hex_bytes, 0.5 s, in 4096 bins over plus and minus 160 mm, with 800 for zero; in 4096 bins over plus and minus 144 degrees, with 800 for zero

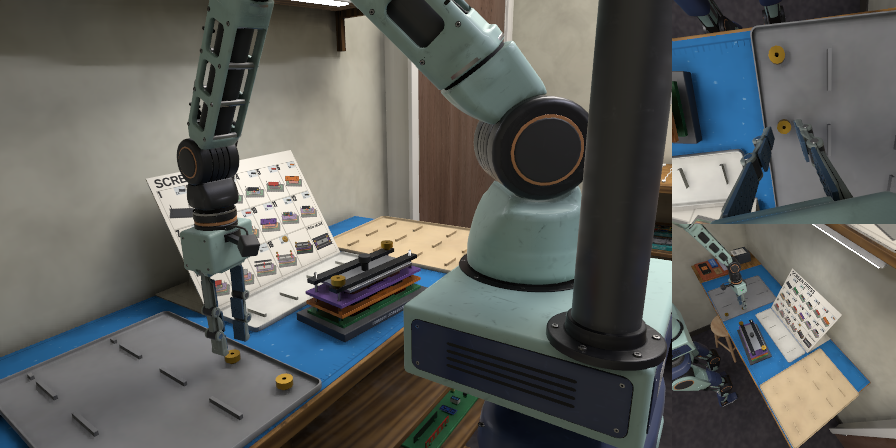R -189 375 701, 0 100 0, -50 0 -87, 38. Base. Camera 430, -1 28 96, 100 5 0

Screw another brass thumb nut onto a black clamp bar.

7F68028E4800800800BA0800800800
